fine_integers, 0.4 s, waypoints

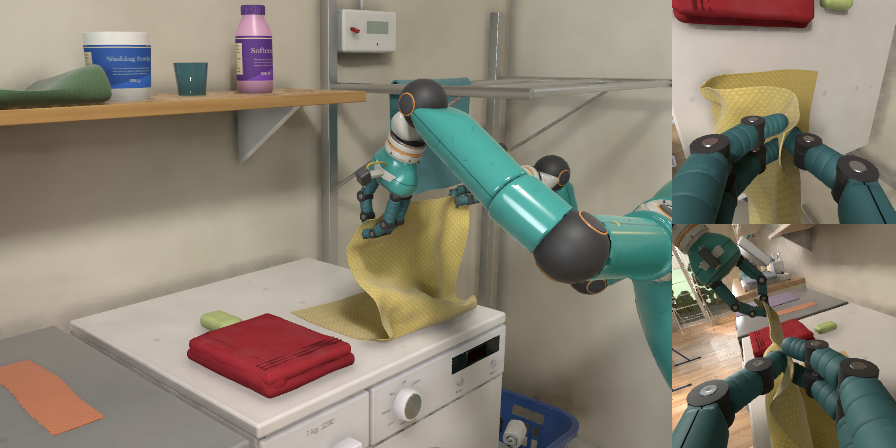R 389 319 1060, 25 96 -13, 95 -27 -16, 0, tips 0 -6 146, 12 6 148, -12 7 148. L 404 546 1046, 47 -5 -88, 88 -6 48, 0, tips 0 6 147, 12 -5 147, -12 -5 148. Camera -362 1394 1317, 69 -69 -23, -71 -71 0
38916,31854,106039,-15691,-10126,-12085,0,0,-578,14602,1152,632,14753,-1152,710,14773,40401,54637,104612,20038,18568,4564,0,0,571,14676,1151,-499,14686,-1151,-467,14824

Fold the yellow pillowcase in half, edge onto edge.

44643,31802,103691,-17038,-7615,-10479,0,0,986,13808,1151,-566,14152,-1151,-574,14155,45589,54562,102416,21030,19875,3060,0,0,-1151,13798,1152,625,14147,-1151,988,14153
